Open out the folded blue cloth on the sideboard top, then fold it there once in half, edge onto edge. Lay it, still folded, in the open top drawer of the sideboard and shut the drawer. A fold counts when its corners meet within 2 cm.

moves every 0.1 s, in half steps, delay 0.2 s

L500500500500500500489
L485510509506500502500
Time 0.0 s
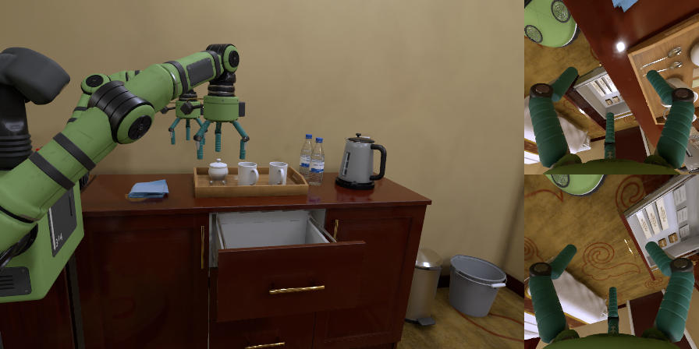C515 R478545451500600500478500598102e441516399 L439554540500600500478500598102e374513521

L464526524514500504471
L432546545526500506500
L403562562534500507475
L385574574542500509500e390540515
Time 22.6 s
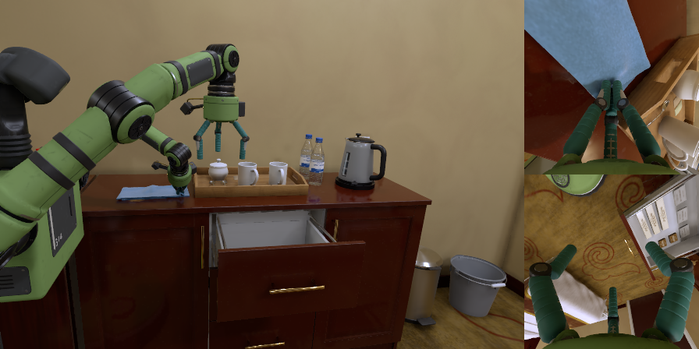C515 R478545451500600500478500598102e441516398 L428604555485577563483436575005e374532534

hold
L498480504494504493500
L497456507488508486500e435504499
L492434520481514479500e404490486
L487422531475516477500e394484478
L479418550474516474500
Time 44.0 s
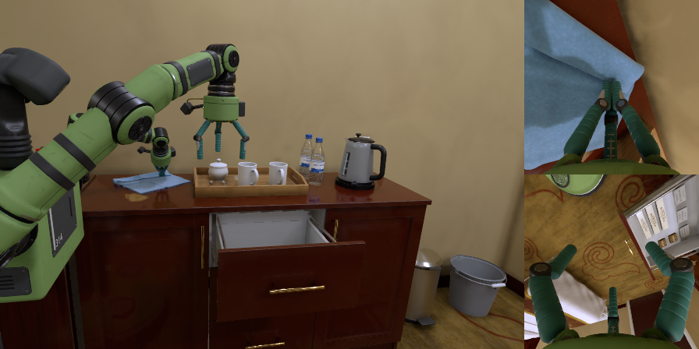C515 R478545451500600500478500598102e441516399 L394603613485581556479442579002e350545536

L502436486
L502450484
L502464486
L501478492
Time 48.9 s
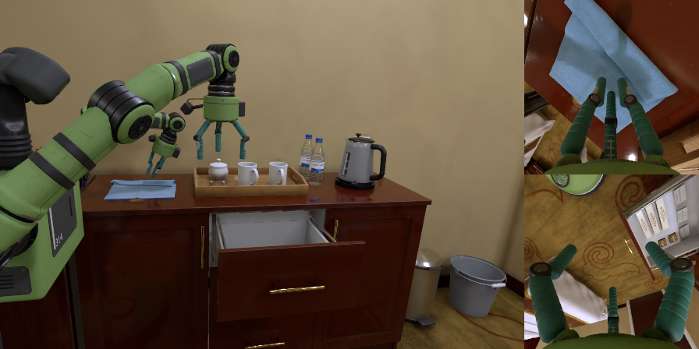C515 R478545451500600500478500598102e441516398 L396592574457590498523513596021e361538536

hold
hold
L507522494504500502491e504494500
L511546489506500502488e509494499
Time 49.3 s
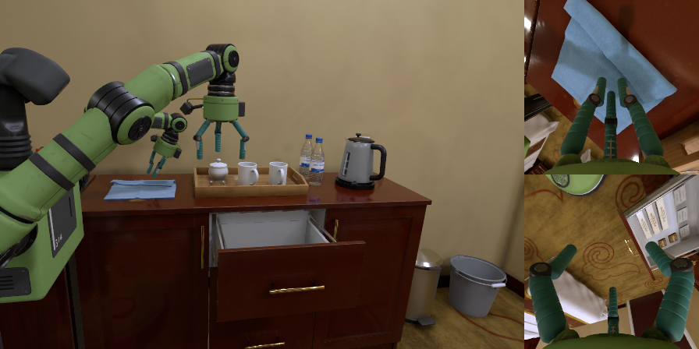C515 R478545451500600500478500598102e441516399 L396592574456590498525515596021e364537536

L514566486507500503500e510500502
L511570489508498501500e507510505
L507556494
L503536497503500499509
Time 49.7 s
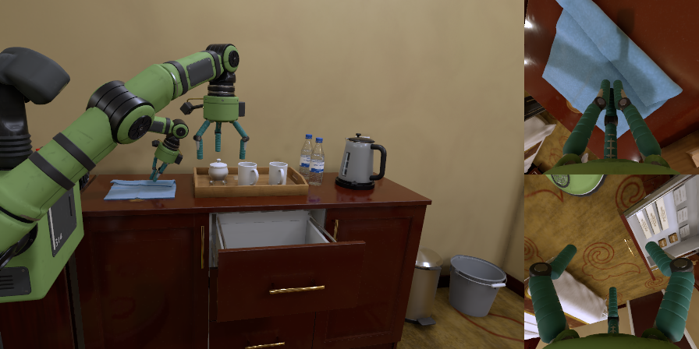C515 R478545451500600500478500598102e441516399 L398600573454589501525511596008e365537536

L499516502496500498500
L497502507493500497520
L494500510490500498500
L490500513488500497516
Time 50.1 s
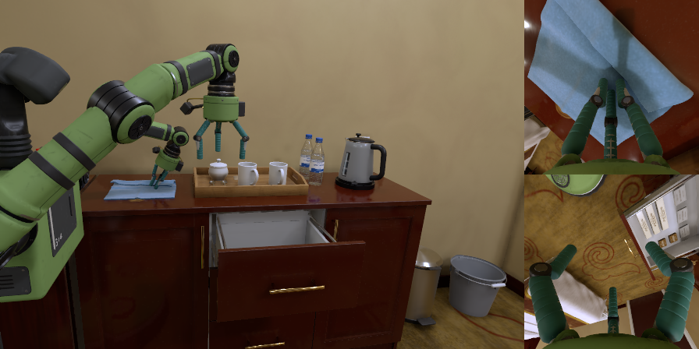C515 R478545451500600500478500598102e441516399 L398604573455589501524511596019e365538537

L489500517
L487500516492500499517
L487500516
L485500515494500498515
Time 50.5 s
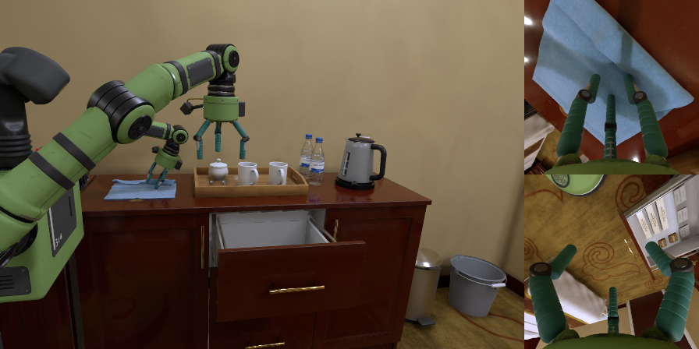C515 R478545451500600500478500598102e441516399 L397604575456590496524516596044e366540537

L485500515
L485502515496500498513
L485502515
L486504514497500501511
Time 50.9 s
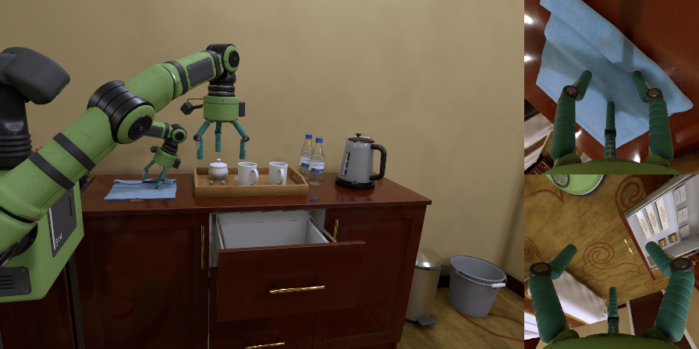C515 R478545451500600500478500598102e441516399 L395604577457590494525518595070e365541538

L486504512
L486504512499500502510
L487504510
L487504510500500500507
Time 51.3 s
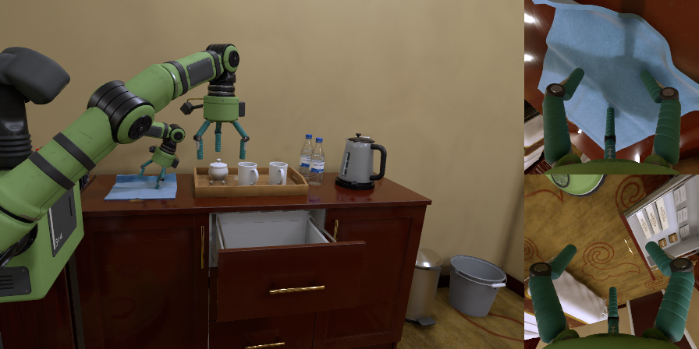C515 R478545451500600500478500598102e441516399 L392604579457590493525520595090e365542538

L490504509
L490506509
hold
hold
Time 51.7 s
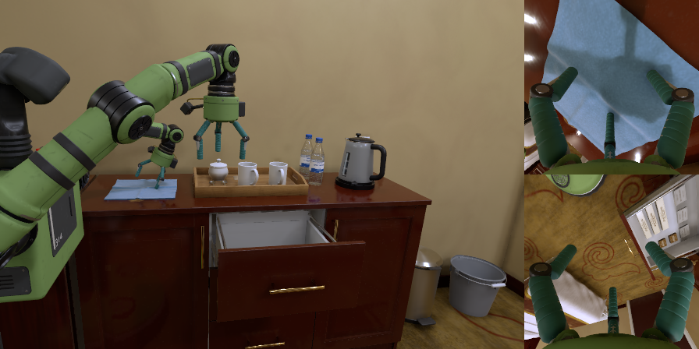C515 R478545451500600500478500598102e441516399 L390605581457590492525520595102e364542538

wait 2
L500492500
L500478500502500501490
L505460498
L507444494502500501477e510460487
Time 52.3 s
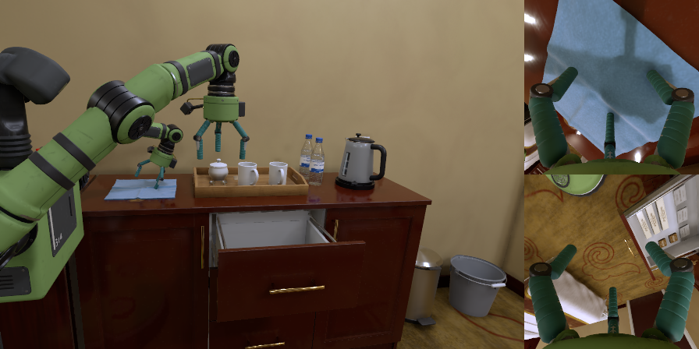C515 R478545451500600500478500598102e441516399 L390605581457590492525520595102e364543538

L497436497499500502500e517446481
L478434506498500504480e515446480
L450446521497500507500e504466486
L425462534496500509484e492488492
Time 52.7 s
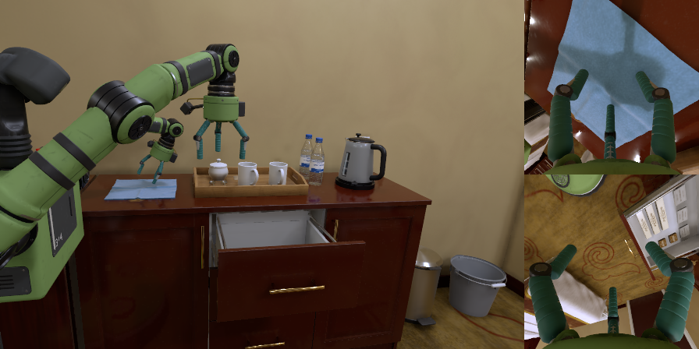C515 R478545451500600500478500598102e441516399 L390597581457590493525519595076e365538537

L406474545495500511500e487502499
L398480549495500511487e488510504
L403482546495500511500e493512506
L412484539495500511494e500514506
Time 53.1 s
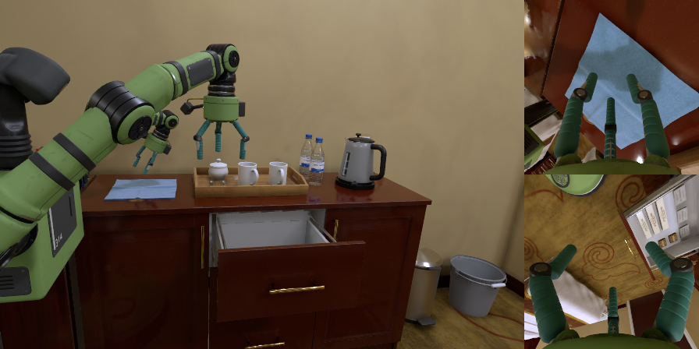C515 R478545451500600500478500598102e441516399 L381590585453588491524522595050e365534535

L431488532496500509500
L447492524
L468496515498500504500
hold
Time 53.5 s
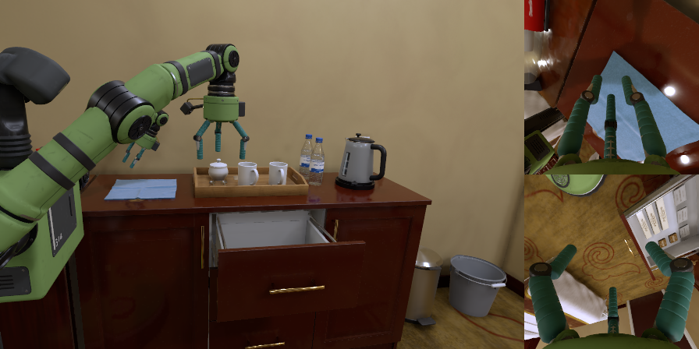C515 R478545451500600500478500598102e441516399 L366587592448585489522526594035e364536536

hold
hold
hold
L502530501
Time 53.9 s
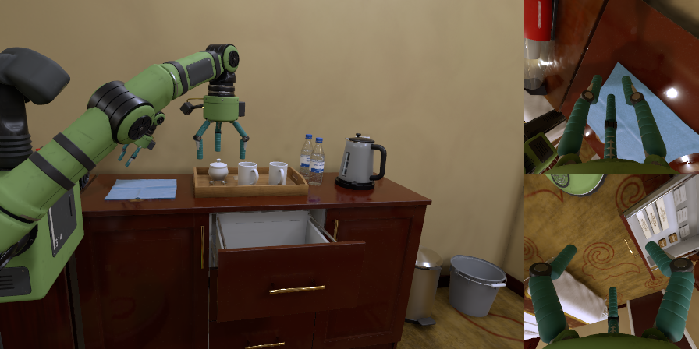C515 R478545451500600500478500598102e441516399 L362587594447584488522527594035e364537536

L502562501
L502592501
L499596502
L500574500
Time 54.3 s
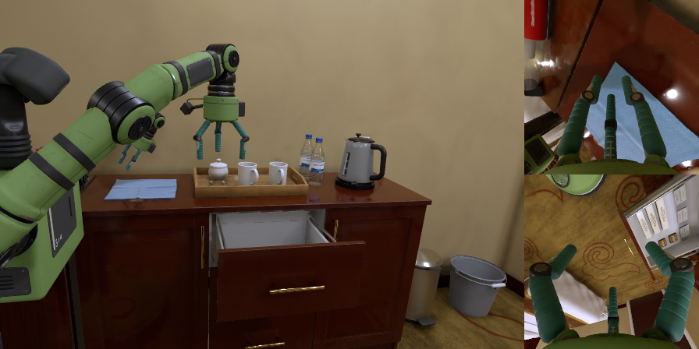C515 R478545451500600500478500598102e441516399 L362592593447584488522527594035e364538537

L500546500500500500494
L503522499
L504510502500500500491
L504504502
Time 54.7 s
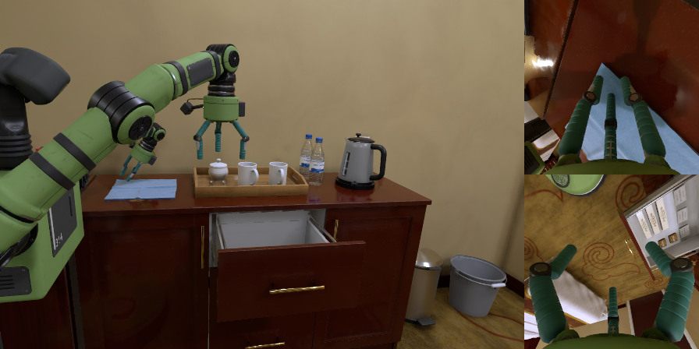C515 R478545451500600500478500598102e441516399 L362603594447584488522527594029e362544538

L504504502500500500490
L504504502500500500490
L504504500500500500495
L504504500
